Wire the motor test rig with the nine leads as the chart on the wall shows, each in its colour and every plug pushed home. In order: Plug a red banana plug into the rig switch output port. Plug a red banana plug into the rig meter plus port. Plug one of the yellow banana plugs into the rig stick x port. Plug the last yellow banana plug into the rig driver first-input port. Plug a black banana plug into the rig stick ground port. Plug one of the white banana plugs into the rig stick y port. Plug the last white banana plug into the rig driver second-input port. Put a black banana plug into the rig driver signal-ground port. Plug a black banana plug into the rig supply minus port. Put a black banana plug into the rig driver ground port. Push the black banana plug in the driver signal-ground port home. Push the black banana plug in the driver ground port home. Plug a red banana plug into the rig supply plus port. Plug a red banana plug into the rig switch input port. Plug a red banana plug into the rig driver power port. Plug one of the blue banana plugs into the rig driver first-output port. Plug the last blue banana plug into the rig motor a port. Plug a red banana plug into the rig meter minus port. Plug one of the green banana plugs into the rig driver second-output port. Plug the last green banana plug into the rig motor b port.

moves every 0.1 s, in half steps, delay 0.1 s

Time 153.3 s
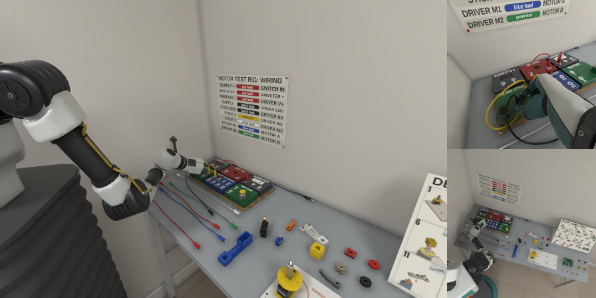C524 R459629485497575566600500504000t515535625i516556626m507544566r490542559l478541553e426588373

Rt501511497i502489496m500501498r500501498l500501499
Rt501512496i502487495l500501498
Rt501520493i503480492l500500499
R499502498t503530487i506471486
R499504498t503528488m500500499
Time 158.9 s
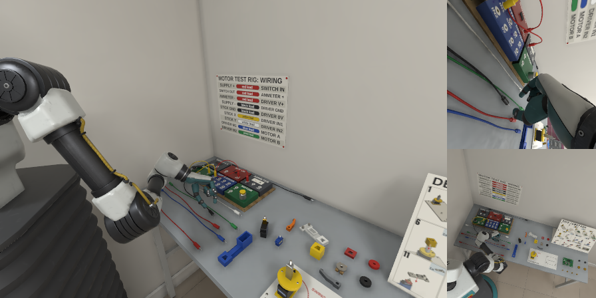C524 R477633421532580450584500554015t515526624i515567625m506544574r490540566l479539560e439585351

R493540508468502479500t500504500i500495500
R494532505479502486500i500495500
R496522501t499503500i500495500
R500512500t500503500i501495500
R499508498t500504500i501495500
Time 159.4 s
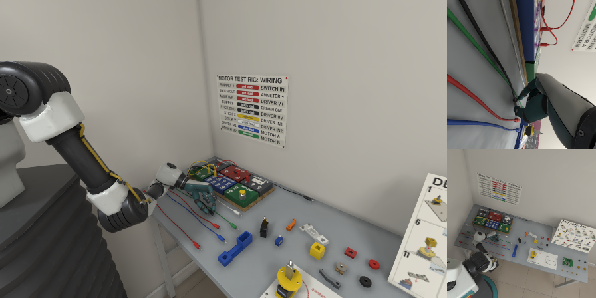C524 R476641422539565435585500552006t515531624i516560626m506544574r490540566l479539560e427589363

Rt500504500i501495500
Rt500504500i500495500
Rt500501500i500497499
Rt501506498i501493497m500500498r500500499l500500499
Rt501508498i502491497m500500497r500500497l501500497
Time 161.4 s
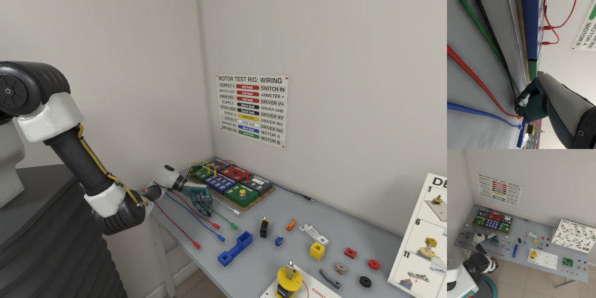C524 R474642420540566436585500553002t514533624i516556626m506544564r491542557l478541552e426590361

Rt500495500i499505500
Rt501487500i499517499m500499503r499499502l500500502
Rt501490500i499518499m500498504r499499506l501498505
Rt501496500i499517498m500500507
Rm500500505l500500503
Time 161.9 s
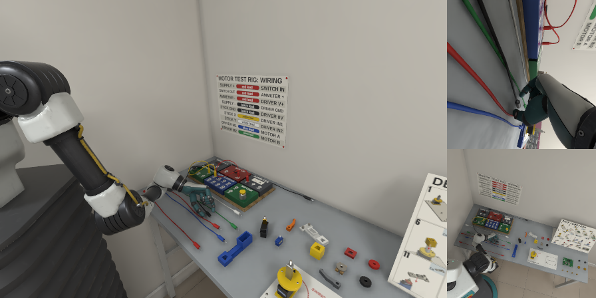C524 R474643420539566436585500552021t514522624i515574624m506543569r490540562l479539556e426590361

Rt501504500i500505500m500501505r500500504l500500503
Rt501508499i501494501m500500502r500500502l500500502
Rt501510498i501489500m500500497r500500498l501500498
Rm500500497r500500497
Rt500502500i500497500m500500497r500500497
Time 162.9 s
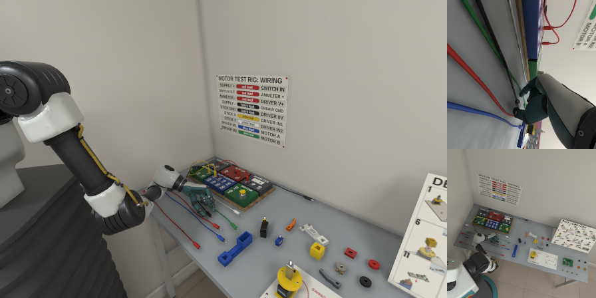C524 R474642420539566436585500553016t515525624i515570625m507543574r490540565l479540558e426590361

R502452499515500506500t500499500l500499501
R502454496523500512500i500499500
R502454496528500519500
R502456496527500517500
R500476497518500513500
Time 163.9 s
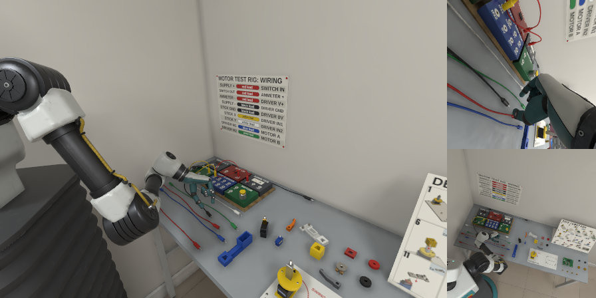C524 R474631420529584454585500553018t515524624i515570625m507543575r490540566l478539560e439584349

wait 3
R497520500487498490500t500505500i500495500
R496540501473498483500
R493550501464498478500t500505500i500495500
R494542502468496479500t500504500i501495500
R494534499479496486500t500504500i501495500
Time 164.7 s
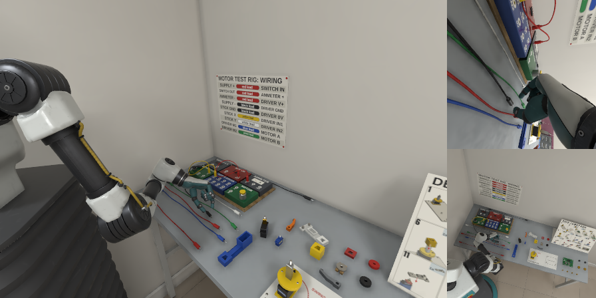C524 R474638419537571441585500553010t515529624i515565625m507543575r490540566l478539560e428589357

R497526500492498493500t500504500i501495500
R499516498t500504500i500495500
R499512498t500504500i500495500
Rt501505500i501495500
Rt501505500i501494500
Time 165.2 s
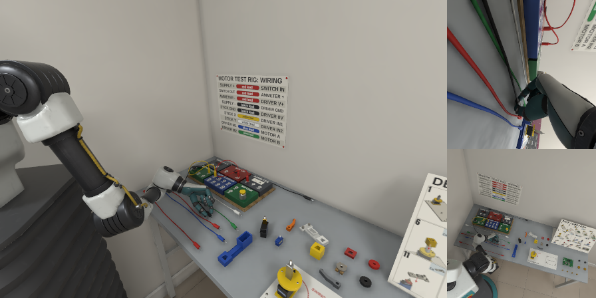C524 R474642420542565437584499555002t515534625i516559626m507543575r490540566l478539560e426590360

R499506496t501503499i501495498m500500499
R499504496t501507497i501491496m500500497r500500498l500501498
R499502496t501509497i502490496r500500497l501500497
Ri502489496m500500497r500500497l501501497
Rm500500497r500500497l501501497
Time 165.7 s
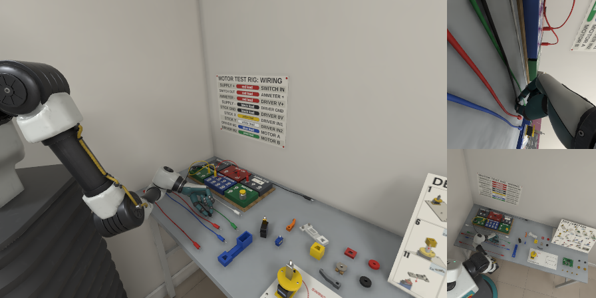C524 R474642420542566437584499555000t515536624i516558626m507543572r490540564l479539558e426590360

Rm500500497r500500497
Rm500500497r500500497l500500498
R496490498m500500497r500500497l500500498
R494468499499502498500
R493436503503500497500t501507498i501491498m500500497r500501497l500501498
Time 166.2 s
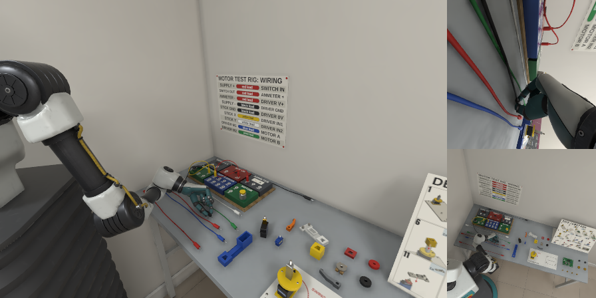C524 R474642419541566437584500555000t515536624i516557625m507544568r490540560l479540554e426590359

R491404508507496497500t501505499i501494499r500501499
R482386512513492500500t501504499i501495499m500501499r499502500l500501500
R471382518517490505500t501505499i501494498m500500501l500500501
R459388528519488511500t501507498
R449396539521486514500i501493498
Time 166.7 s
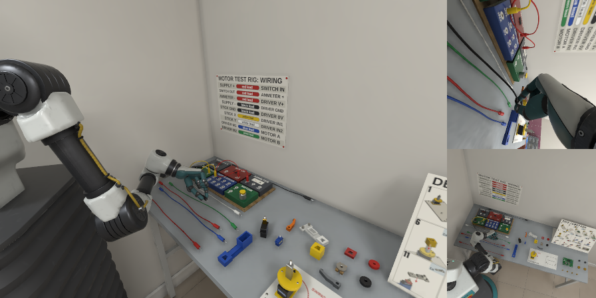C524 R471621422544570444581495558001t515535625i516557626m507544566r490542559l478541553e430588355

R440402546523484515500t501509497i501492497m500500499
R436408549524482517500i502491497m500501498r500500499l500500499
R435410550525482518500t501508498r500501498
R433410551526482520500t501505498i501495498r500500499
R433412551528482521500t500505499m500500501r500500501l501500501
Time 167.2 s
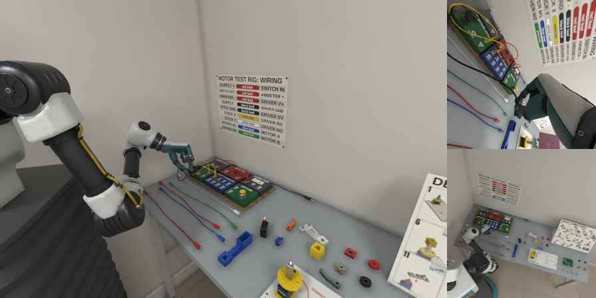C524 R457598433540585466573493568000t515535624i517557626m507545565r490542558l478541553e425590361

R433412551529480520500m500499502r500499502
R434412548529480520500i500495499m500499503l501499502
R435410547529480520500
R440406546529480517500
R445402544530482515500
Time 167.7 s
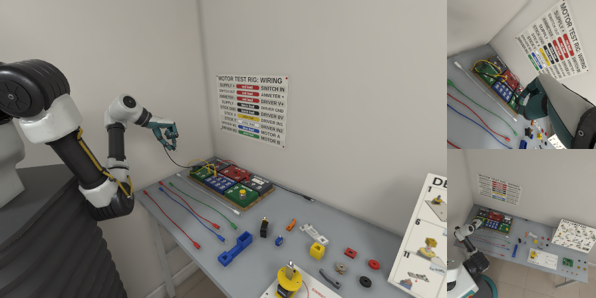C524 R441577447528596493563487576000t515535625i516557626m507544567r490542560l479540554e412590376

R452398539529484510500
R458394534528490506500
R466388528526494500500
R472382523522500495500t501504499i501496499r500500501
R482386509517506492500
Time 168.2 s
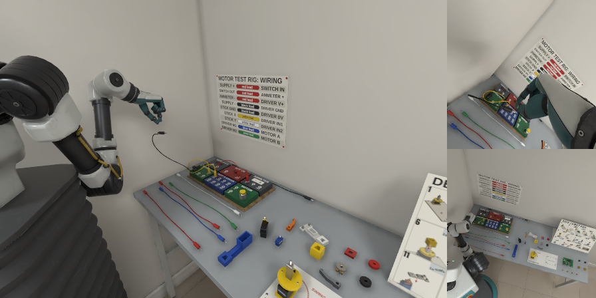C524 R430553457521596519556472578000t515539624i517553625m507544568r490541560l479540554e397583395

R495392497513512487500t500502501i500498501m499500507r500499506l500499505
R511412478510516484500t500502501
R524438466506518482500t500504500
R524464466502516486500t500504499i500496499m500500501
R514484479t500505498i501494498m500500498r500500498l501500499
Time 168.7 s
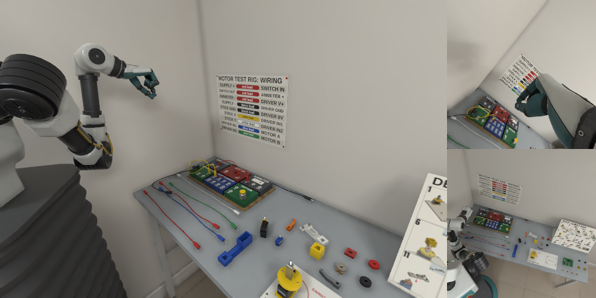C524 R431530456533591526559458569000t515540625i516553626m506544574r490540566l478539559e386570411

Rm500500497r500500497l501500497
Rt501505498i501494498m500500497r500500497
Rm500500497r500500497
Rm500500497
R496516498497500500500t500502499i500499499m500500499r500501499l500501500
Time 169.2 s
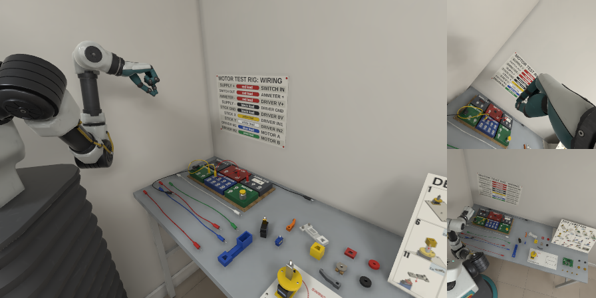C524 R433528453537590525560457567000t515540624i517551626m506544571r490540562l479539556e387569412

R496542501493498501500t500493500i499508501m500500502r500500502l500500501
R494574502488492502500t500485500i499517500m500500505r500501503l500500502
R493596503484484500500t500484500i498517500m500499504r500500502l500499502
R493610503482480499500t500489500m500500502r500500502l500500502
R491616505482478499500m500500501
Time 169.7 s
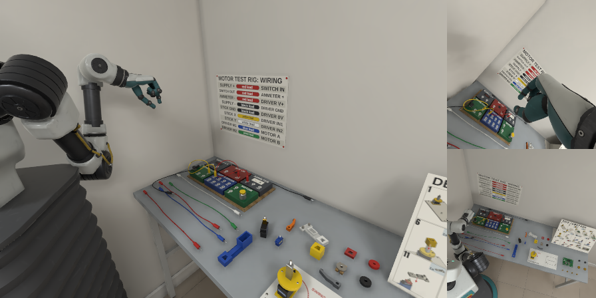C524 R433541454535591520557462573011t515528624i516565626m506543574r490541564l479539558e388577402

R491616505482476499500t500499500i500502500r500500502
R488616504483474501500
R489614506483474501500
R491614505483476501500
R492616506484476503500r500499500
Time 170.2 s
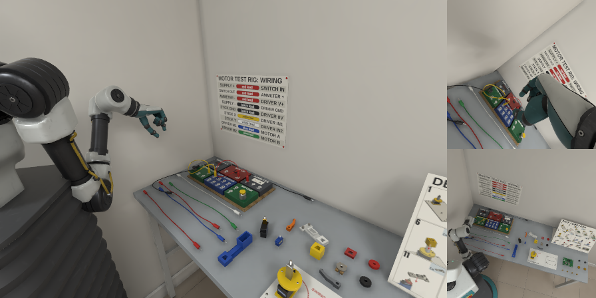C524 R431570455532594512540475588018t515524624i515570626m506543574r490541566l478539559e397589378

R491614505485474504500
R491614505485472504500
R491614505487474506500
R492616506488474507500
R492616506489474509500
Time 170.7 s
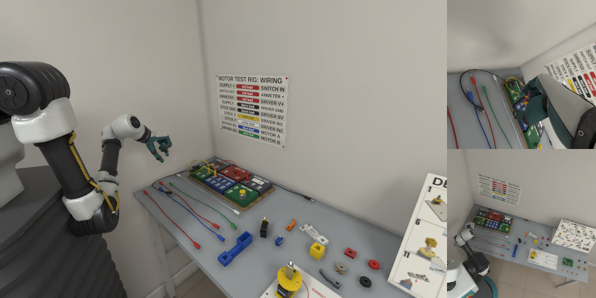C524 R429599456527596506521489597018t515524624i515570626m506543575r490540566l478539559e408592361

R492614506490474510500
R492610506490478510500
R495596507492484509500
R495574504495490507500
R497544503497496503500
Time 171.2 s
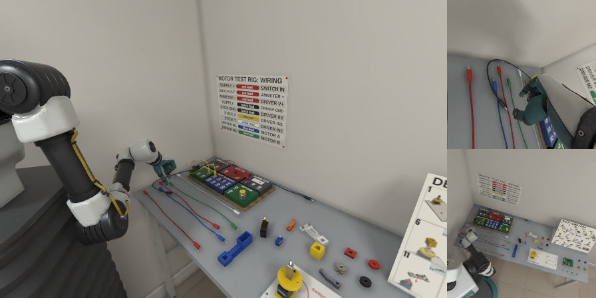C524 R427627458519598501502499600018t515524624i515570626m506543575r490540566l478539559e417591355

R497518500
hold
hold
hold
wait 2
R497510503500496500500t500505500i500495500
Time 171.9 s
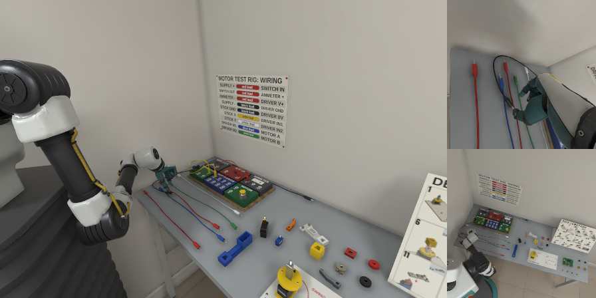C524 R427633458518598500501500600018t515524624i515570626m506543575r490540566l478539559e417591355

R495522504501494502500
R494532502500492503500i500495500
R496534501500492500500t500504500i500495500
R496532501t500504500i500495500
R497524500t500504500i500495500
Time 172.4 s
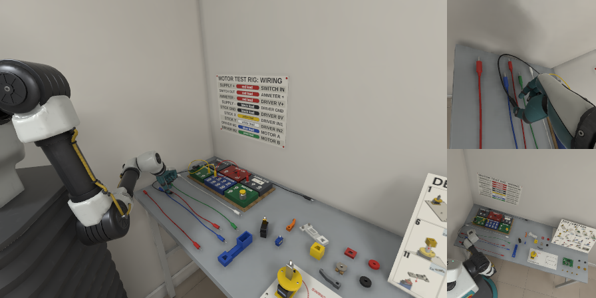C524 R427638458517599501496500600010t515529624i515565626m506543574r490540566l478539559e418591355

R497516500t500504500i500495500
R499514498t500504500i501495500
Rt500504500i501494500
Rt500502500i501493500
R498508494496500501500t500503499i501496499
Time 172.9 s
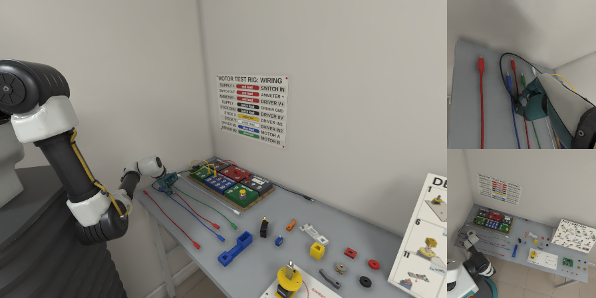C524 R427641459518598503495498600002t515534625i516558626m506543574r490540566l478539559e417591355

R498506494t501509498i502490497m500500498r500501498l500500499
R499504496t501513497i502487496m500500497r500500497l501500497
R499502496i502488496m500500497r500500497
R499500496m500500497r500500497l501501497
Rt501515496i502489496m500500497r500500497
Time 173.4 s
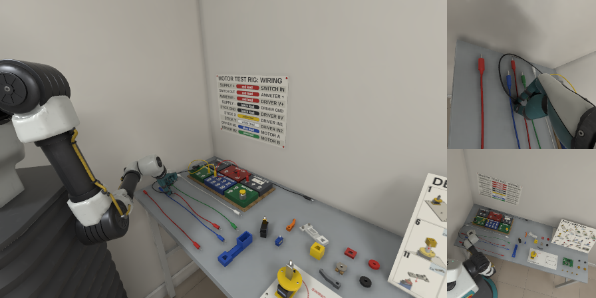C524 R427641459517599502495499600000t515533625i516553626m506543572r490540563l479539557e417591355

R499498498m500500497r500500497l500500498
R499496498m500500497r500500497l500500498
hold
Ri501492497m500500497r500501497l500501498
hold
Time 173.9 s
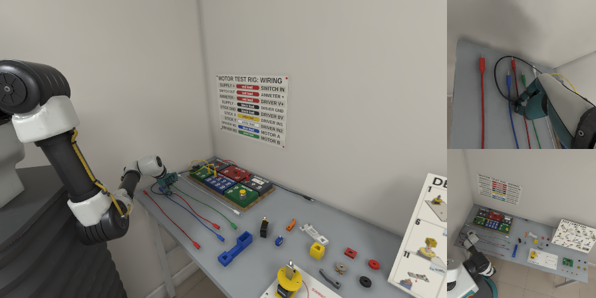C524 R427641458517599501495500600000t513532626i517551625m506544567r490540559l479540554e417591355

Rm500500497l500501498
Rm500501498r500501499
Rt502508498i501496499m500500499
Rt501500500i500501500m500500501r500500501l500500501
Rt500498500i500502501r500499501
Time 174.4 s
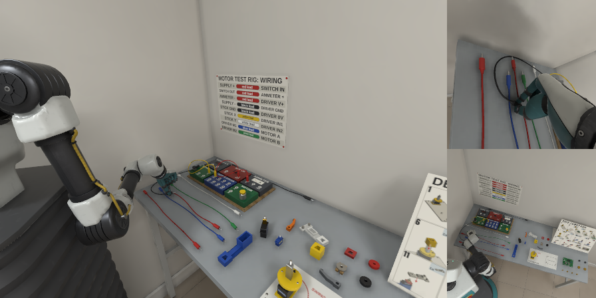C524 R427641458517599501495500600001t513532626i517551625m506544564r490541557l478541551e417591355

Rt500496500i499504501
Rt501493499i498513501m500500503r500500502l501499502
Rt502486498i498524500m500500506r500500502l501499504
Rt502493499i499517499m500500503r499501504l500500503
Rt501500499i500511498m500500502r500500504l500500503
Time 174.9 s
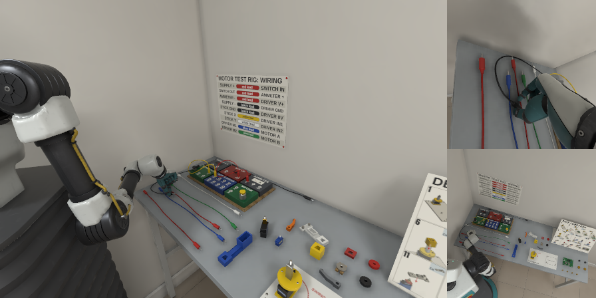C524 R427641458517599501495500600020t514520625i515567626m506544569r491541560l479540555e417591355

Rt500505500i500500499m500500502r500500504l500500502
Rt500504500i500498500r500500502
Ri500497500m500500502r500500502l500500502
R497494500i500498500m500500502r500500502
R497488500m500500502
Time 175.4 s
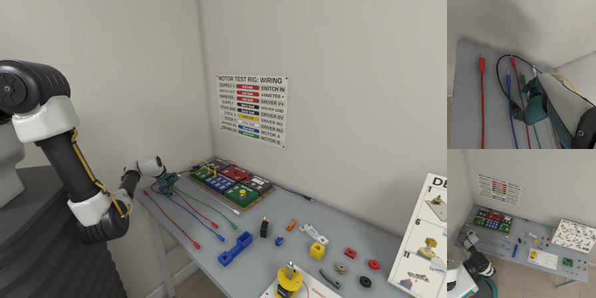C524 R427641458517599501495500600019t515523625i515571625m506544571r490541564l478540558e417591355

R497480500m500500502r500499501l500499501
R500472500m500500502
R500466500
R500468500l501500500
R497476500
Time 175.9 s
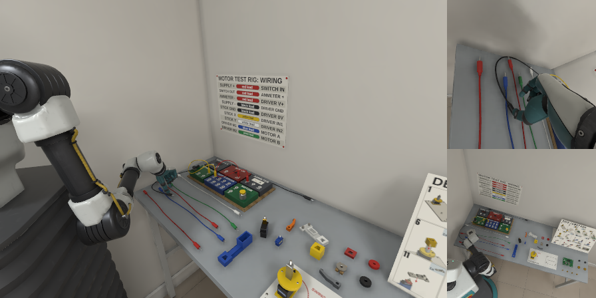C524 R427636458517599501495500600018t515524625i515570625m506543574r490540566l478539559e418591355

R497486500
hold
R498496501
hold
hold
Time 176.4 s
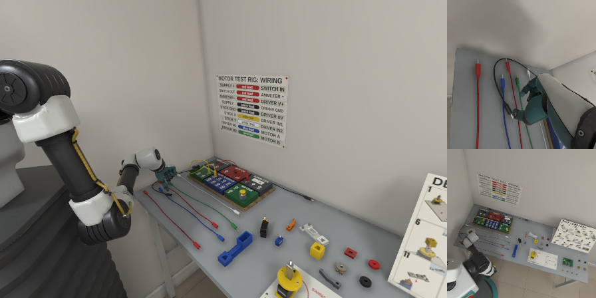C524 R427633458517599501495500600018t515524625i515570625m506543574r490540566l479539559e419591355

hold
R499498496500514500500
R501498492500528500500
R501498489500536500500
R503498487502536499500
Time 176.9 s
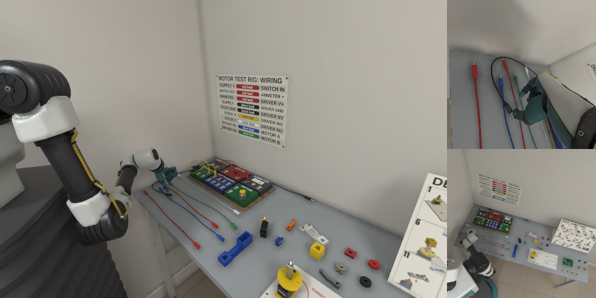C524 R427633457517599499506500600018t515524625i515570625m506543574r490540566l479539559e416591355

R503498487500536497500
R503498487499534498500
R501496494499524498500
hold
hold
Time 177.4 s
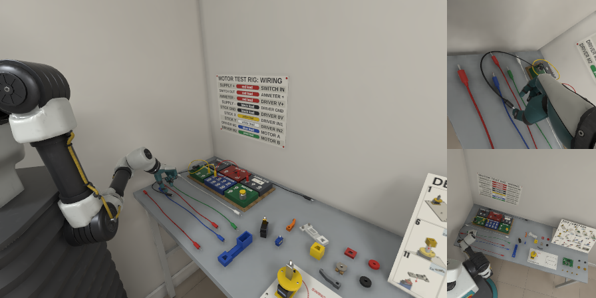C524 R428633455517598495532500595018t515524625i515570625m506543574r490540566l479539559e410592355

hold
hold
hold
R499500498
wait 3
R497508500t500505500i500496500
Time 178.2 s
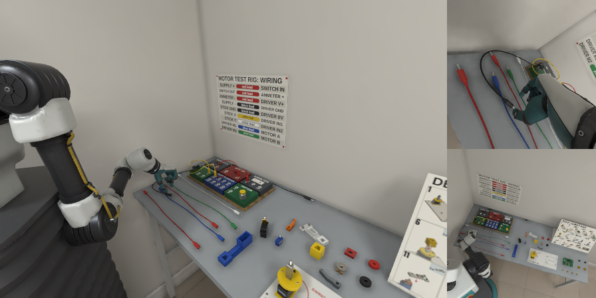C524 R428634455517598494532500595018t515524625i515570625m506543574r490540566l479539559e410592355

R497518500
R499530498t500505500i500496500
R499532498t500505500i500496500
R499530498t500504500i500496500
R497524500t500504500i500496500
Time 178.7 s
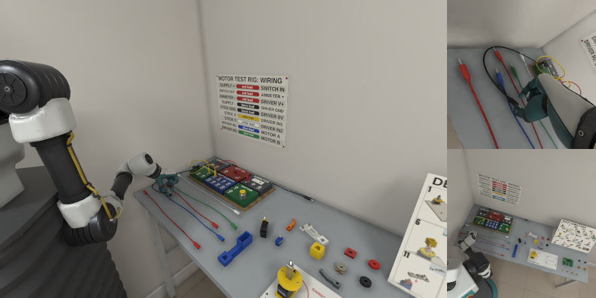C524 R428640454517598494532500595008t515531625i516564625m506543574r490540566l479539559e409592354

R498518501t500505500i500495500
R498516501t500501500i500495500
Ri500495500
R502514499i501495500
R502510499t502501500i501495500
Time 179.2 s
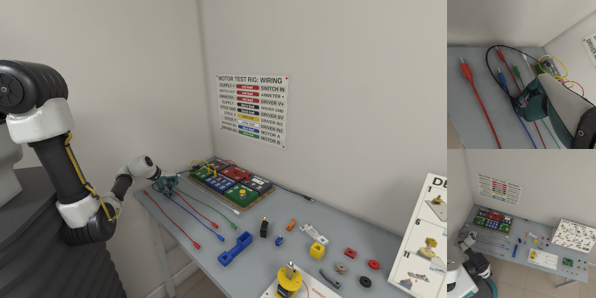C524 R428641455517598495532500595005t513531625i516558626m506543574r490540566l479539559e409592355

R500506497i501495500
R500504497i501494500
R500504497t501505499i500497499
Rt502511498i501492497m500500498r500501498l500500499
R500502497t502514497i501490496m500500497r500500497l500500497
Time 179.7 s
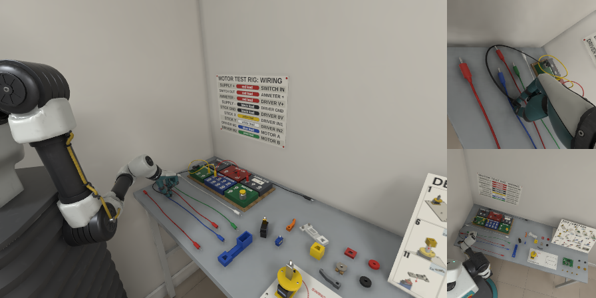C524 R428641455517598494532500595002t514531625i517552626m506543574r490540566l479539559e409592355

Rt502515497i502490497m500500497
R499500498t502516496i502490496m500500497r500500497l501500497
R499500498500500500500m500500497r500500497
Ri501489496m500500497r500500497l501501498
Rt502515496m500500497r500500497l500500498
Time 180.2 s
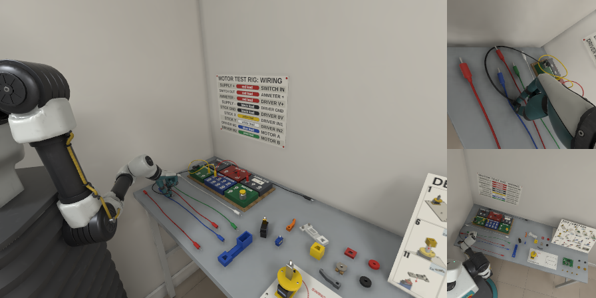C524 R428641455516598494532500595000t514532625i517552626m506544569r491540561l479540555e409592355

hold
Rm500500497r500501497l500500498
Rm500500497r500500498
R499502496t502510497i501493497m500500499r499500500
R497504493t502500499i500506500m500500505r499500504l501499502
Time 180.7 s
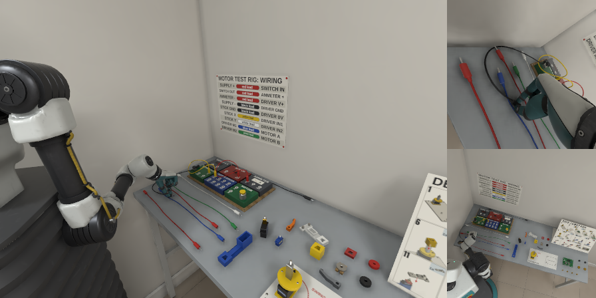C524 R428641455516599494532500595000t514533625i516552626m506544565r491540558l479540552e409592354

R495508491t501492499i498519501m500500506r499502506l500499505
R497508493t501489500i499516499m500500505r500500507
R497508497t501486500i499515498
R497510497t501487501i499511499m500500502r500500502l500500502
Rt502487501i500504500m500500502r500500501
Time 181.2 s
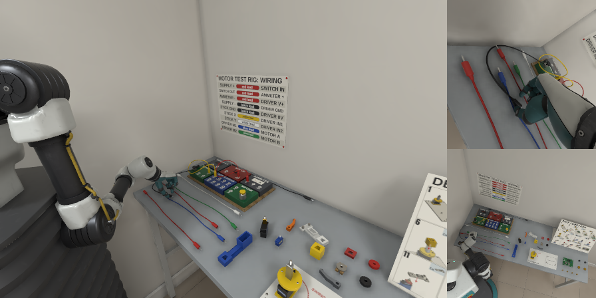C524 R428642454517598495532499595014t514529623i515573625m506543571r490540565l479539558e409592354

Rt502487502i500498501m500500503l500500502
Rt503486502
R498508494t503487502i500496500
Rt503488502
hold
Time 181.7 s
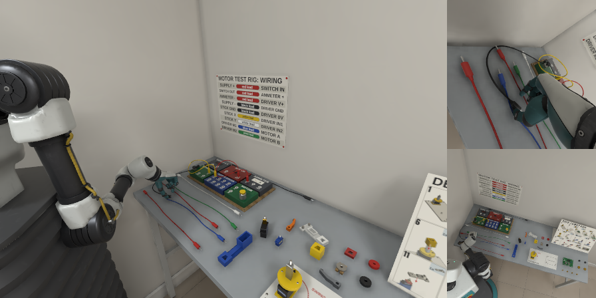C524 R428641454517598495532499595019t514523623i515572625m506543574r490540566l478539560e409592354

Rt503490502
Rt504490502
Ri500501500
hold
hold
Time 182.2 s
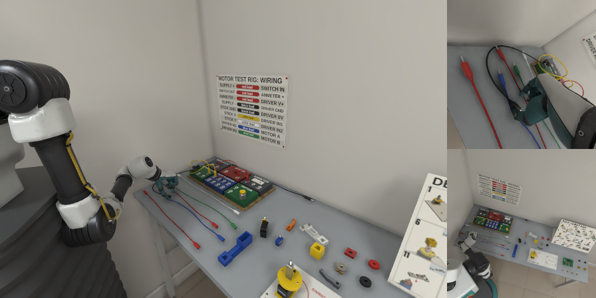C524 R428641454517598495532500595019t514523624i515571625m506543574r490540566l478539560e409592354

Rt504489502
R498506494t502500501i500496500
R498502494t501502500
R498498494500502500500t501504500i500496500
R497496497500508500500t500504500i500496500
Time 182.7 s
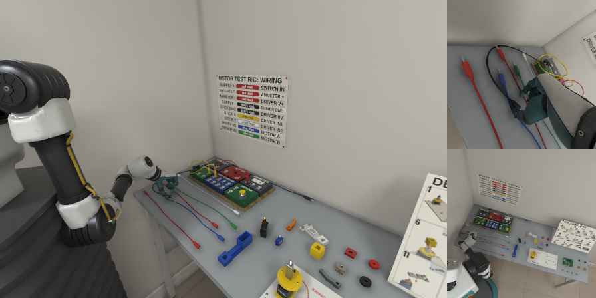C524 R428641453516598494532500595015t515526624i515568625m506543574r490540566l478539560e409592354

R500494500500510500500i500496500
R502496506t500501500i500498500
R506498508t501506499i501494499m500500498r500500498l501500499
R508498509t501501500i500499500m500501500r500501500l501500500
R506500508t500505499i500495499m500500499r500500499l500500499
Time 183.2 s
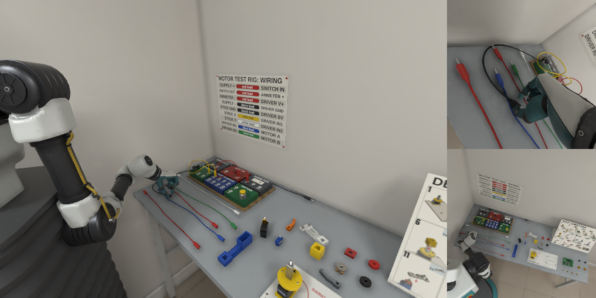C524 R429641454516598493536500593007t515531624i516562625m506543573r490540565l479539559e409592354

R501502504t500506498i500493498m500500497r500500497l500500497
R498506501t500499500i500501500m500500501r500500501l500500501
R497506500i499504501
R499506498t500495502i499506502m500500502r500500502l500500502
Ri499506502
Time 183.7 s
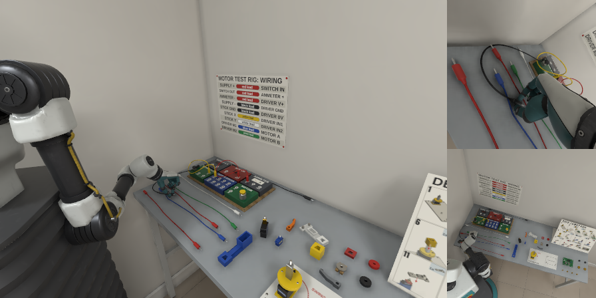C524 R429642455516598494536500593004t515533623i516559624m506544574r490540566l479539560e410592355

Rt500496502i499507502
hold
Rt500495501i499507501
hold
Rt500494501
Ri499505501
